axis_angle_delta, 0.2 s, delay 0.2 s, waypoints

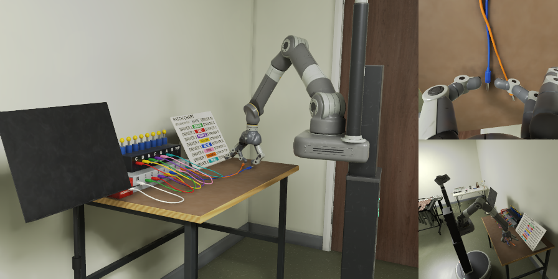R 491 -358 36, 7 -2 -100, 96 -26 7, 24, tips 0 -25 158, 30 122 159, 0 22 160, -30 125 157. Base. Camera -202 1986 545, 36 -92 -16, -93 -37 1

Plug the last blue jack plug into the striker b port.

position: 0.0 0.1 -2.9; rotation: -0.13 -0.12 0.98 0.7; gripper: 1.5; thumb: 0.0 0.5 0.0; index: 0.0 0.2 -0.2; middle: 0.0 -0.5 0.0; ring: 0.0 -0.1 0.0
base: 0.0 0.0 0.0
